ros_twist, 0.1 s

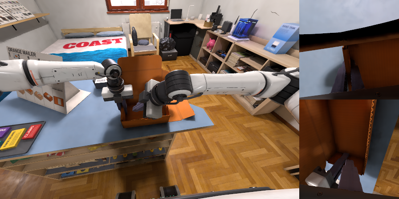R 447 23 103, 38 48 -79, -92 13 -36, 0. L 505 95 17, 1 0 -100, 6 -100 0, 9. Base. Head -6 46. Camera 149 -9 470, 69 -7 -72, -10 -99 0

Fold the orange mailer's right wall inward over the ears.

right_twist: {linear: {x: 0.030, y: -0.163, z: 0.016}, angular: {x: -0.20, y: -0.24, z: 0.82}}
right_gripper: {position: 0.000}
left_twist: {linear: {x: 0.000, y: 0.000, z: 0.000}, angular: {x: 0.00, y: 0.00, z: 0.00}}
left_gripper: {position: 0.007}
cmd_vel: {linear: {x: 0.000, y: 0.000}, angular: {z: 0.00}}
head: {pan: 0.00, tilt: 0.00}
